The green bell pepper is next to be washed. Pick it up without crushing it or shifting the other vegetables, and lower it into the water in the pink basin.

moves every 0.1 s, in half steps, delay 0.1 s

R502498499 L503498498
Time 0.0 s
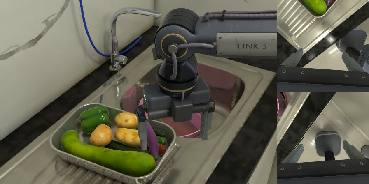C536 R623656480500600500598500521110e691575446 L513632391500600500598500521110e588563369

L499502510500498500500
L489510528501494502495
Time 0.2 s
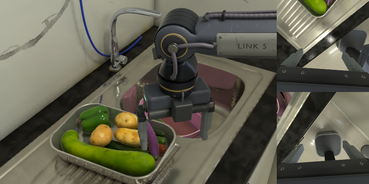C536 R623655480500600500598500521110e690575446 L513631391500600500598500521110e588563369

L478518553503484505500
R503500498 L470524571507472508495
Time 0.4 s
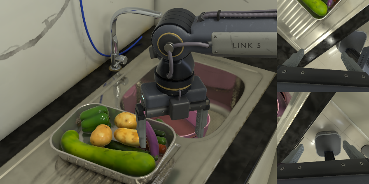C536 R623655480500600500598500521110e690575447 L511633395500600500597500524105e586563370

L466528580508464509500
L465528581508464509496
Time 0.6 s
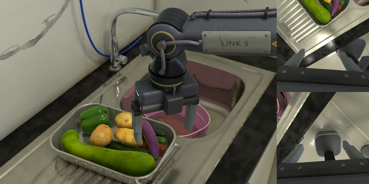C536 R623656480500600500598500521110e690575446 L508636403497600502594502535100e583564372

L464528584509464511500
L463528587509462511495
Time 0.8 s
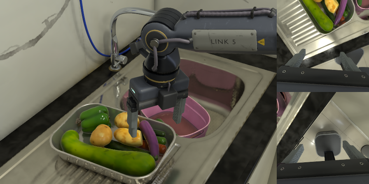C536 R623656480500600500598500521110e691575446 L503639412493600504588504547096e579565375

L464528584511462510500
L461530584511460510495
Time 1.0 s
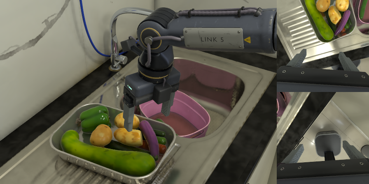C536 R623656480500600500598500521110e691575446 L499642421488599506580506559091e575567379

L462528581509462511500
L463528583509462511500
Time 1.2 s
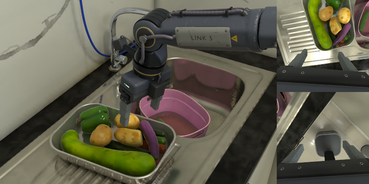C536 R623656480500600500598500521110e691575446 L495646430484598507571506570086e570569384

L463528583509462511500
L462530581509462511500
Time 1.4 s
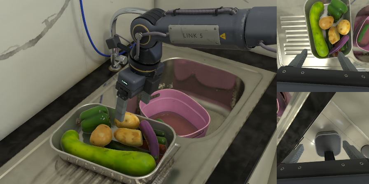C536 R623656480500600500598500521110e691575446 L491649438480598507560507580086e567571390

L462532581509462511500
L459532580509462511497
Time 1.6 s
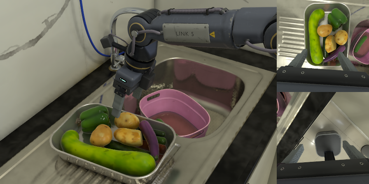C536 R623656480500600500598500521110e691574446 L487652447475597507549506587086e563575396

L458534578509462511500
L457536577509462511497
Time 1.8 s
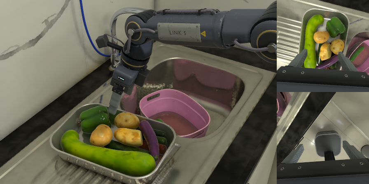C536 R623656480500600500598500521110e691574446 L482656456471595506536505593086e560579404

L457538572509462511500
L456538568509464511500
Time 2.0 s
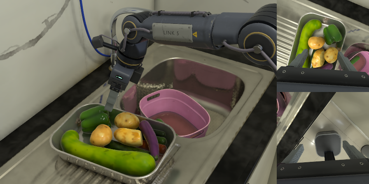C536 R623656480500600500598500521110e691574446 L477660464467594504522503597083e558585412

L461534556507472508500
L472526540505484504500
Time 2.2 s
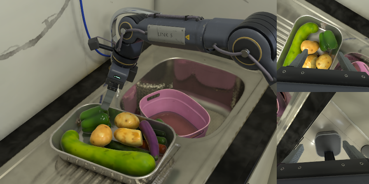C536 R623656480500600500598500521110e691574446 L473665471463593502510501600083e555592419

L483516522
L494504506501498502500
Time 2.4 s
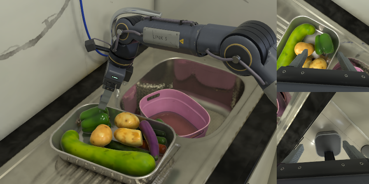C536 R623656480500600500598500521110e691574446 L470667475462593502505500600083e553599424

hold
hold
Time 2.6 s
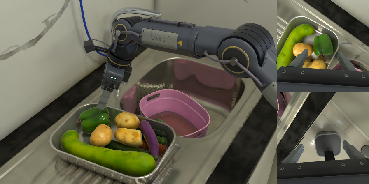C536 R623656480500600500598500521110e691574446 L469668475462593502504500600083e552601425

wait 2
L503496498
L505494497
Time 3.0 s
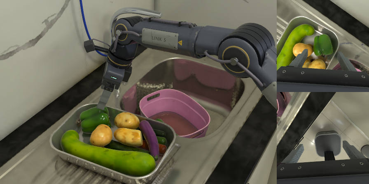C536 R623656480500600500598500521110e691574446 L469668475462592502505500600083e552601425

hold
hold
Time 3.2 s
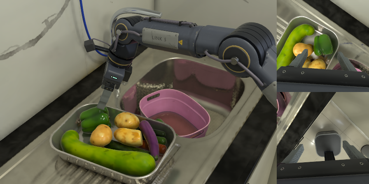C536 R623656480500600500598500521110e691574446 L469667475462592502505500600083e552600425

hold
L495514499
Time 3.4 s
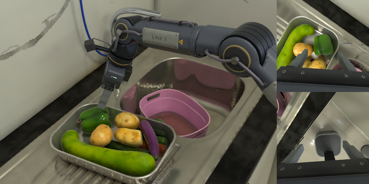C536 R623656480500600500598500521110e691574446 L469667475462592502505500600083e552600425

L487532498
L478552499
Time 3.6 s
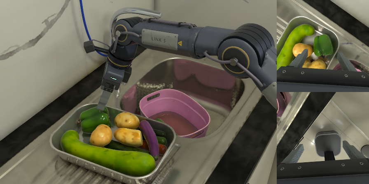C536 R623656480500600500598500521110e691574446 L468669475462592502505500600083e552601425

L475560501
L476558498
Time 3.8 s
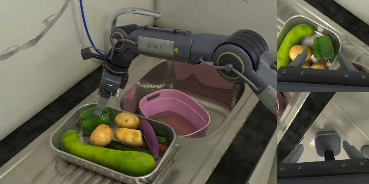C536 R623656480500600500598500521110e691574446 L466675475462593502505500600083e550605426

L481548500501502502500
L486538499
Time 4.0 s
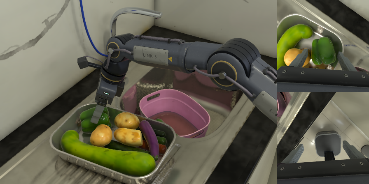C536 R623656480500600500598500521110e691574446 L463682475462593502505500600083e548611427

L486536499
L487532498
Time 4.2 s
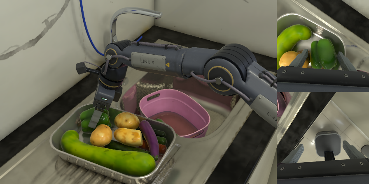C536 R623656480500600500598500521110e691574446 L461686475462592502505500600084e546614428

L491530496
L496516498
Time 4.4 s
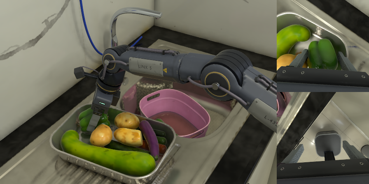C536 R623656480500600500598500521110e691574446 L460689475462592502505500600083e545618428

hold
L502496499
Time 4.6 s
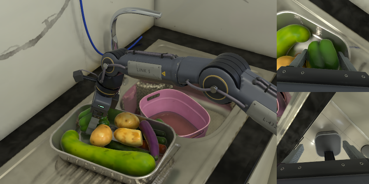C536 R623656480500600500598500521110e691574446 L459691475462592502505500600083e544620428

L502496499500500500495
hold
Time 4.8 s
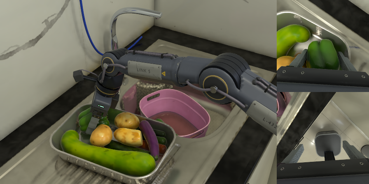C536 R623656480500600500598500521110e691574446 L459691475462592502505500600083e544620429

hold
L503496498
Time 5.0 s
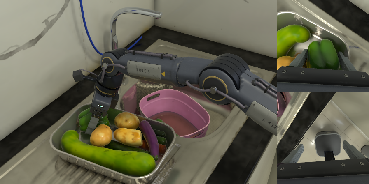C536 R623656480500600500598500521110e691574446 L459691475462592502505500600083e544621429

hold
L503496498500500500495
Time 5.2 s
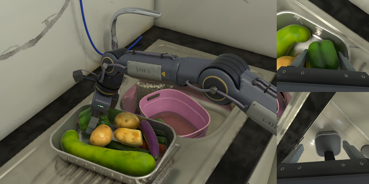C536 R623656480500600500598500521110e691574446 L459691475462592502505500600080e544621429

hold
L503496498501500502495
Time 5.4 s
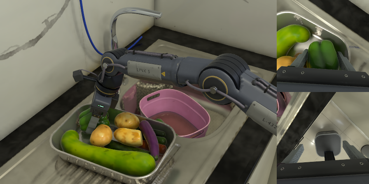C536 R623656480500600500598500521110e691574446 L459691475462592502505500600079e544621429

hold
L503496498500500500505
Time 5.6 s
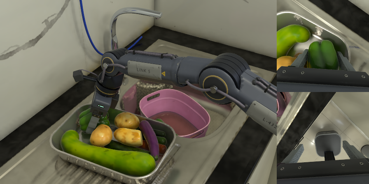C536 R623656480500600500598500521110e691574446 L459691475461592502505500600078e544620429

hold
hold
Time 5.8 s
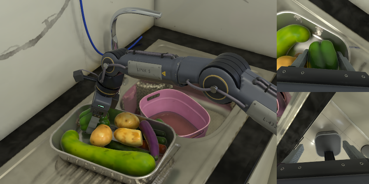C536 R623656480500600500598500521110e691574446 L459691475462592502505500600077e544620429

L504482502500500500505
L503464505
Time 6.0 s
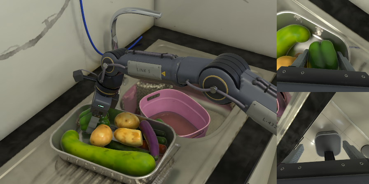C536 R623656480500600500598500521110e691574446 L459691475462592502505500600077e544620429

L503448510501500502500
L507438508
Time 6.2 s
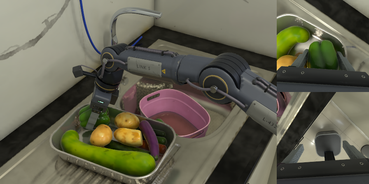C536 R623656480500600500598500521110e691574446 L459687476462592502505500600077e544620429

L514428508
L521424508
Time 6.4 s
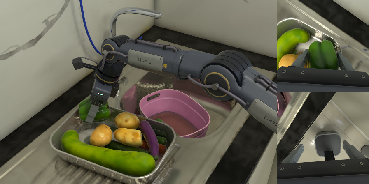C536 R623656480500600500598500521110e691574446 L460680477461592502505500600077e545619429

L523436507
L519454505
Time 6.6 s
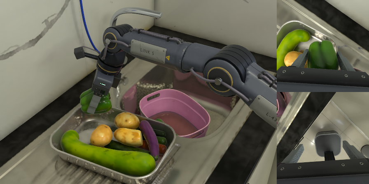C536 R623656480500600500598500521110e691574446 L462673479461592503505500600077e546615429

L512476500
hold
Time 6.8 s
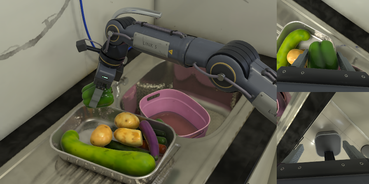C536 R623656480500600500598500521110e691574446 L463669479461592502505500600077e548613429

hold
hold
L503496498501500502500
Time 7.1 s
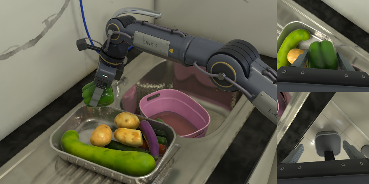C536 R623656480500600500598500521110e691574446 L463669479461592502505500600077e548612429

L506496499
L520496509500504500500
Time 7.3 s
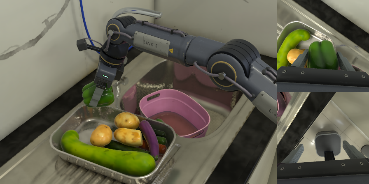C536 R623656480500600500598500521110e691574446 L463669479461592503505499600077e548612429

L538496521500508500500
L564498537499518498500
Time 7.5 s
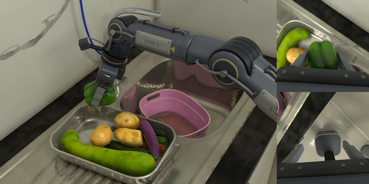C536 R623656480500600500598500521110e691574446 L465669481461592503507499600077e549610429

L581500547500530496500
L590508554500536496500
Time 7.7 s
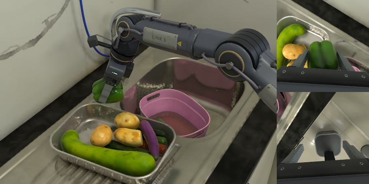C536 R623656480500600500598500521110e691574446 L472669485462592506515500599077e552606429

L594516556501538495500
L595524558501538495500
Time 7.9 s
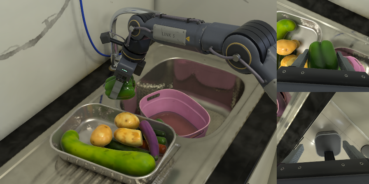C536 R623656480500600500598500521110e691574446 L481671491465593511528499596077e555601429

L594530556499540494500
L590538554499540494500
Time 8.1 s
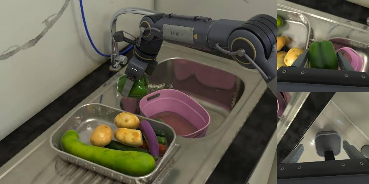C536 R623656480500600500598500521110e691574446 L491674497469594516541499591077e558598430

L585546549500538496500
L583556550501538495500
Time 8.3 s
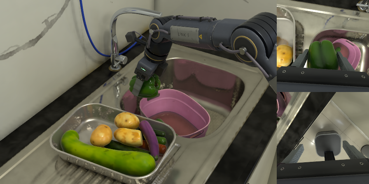C536 R623656480500600500598500521110e691574446 L500678503473594519553498584077e560598431

L580560548501538495500
L574568542500538493500
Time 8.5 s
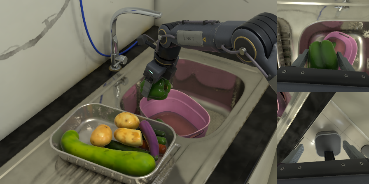C536 R623656480500600500598500521110e691574446 L508685508477595523564497576077e561599433

L570574540500540496500
L562580533500540496500
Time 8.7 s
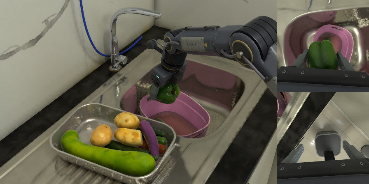C536 R623656480500600500598500521110e691574446 L516692513483595525574495567077e560602435

L558588531501538495500
L548592525501534495500
